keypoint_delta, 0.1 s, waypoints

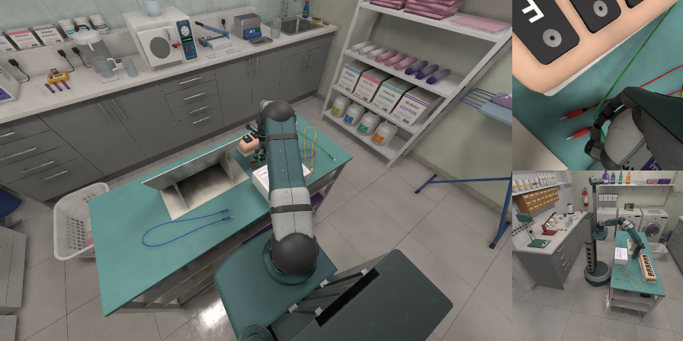R 8 772 643, -42 68 -60, 59 70 39, 0, tips 18 35 106, 19 56 107, 6 45 62. Base. Head -31 53. Camera 812, 0 80 60, 100 0 0

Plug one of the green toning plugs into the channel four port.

R506507487498500500498500500t500506497i501494497m500500500 B500500500 E503501
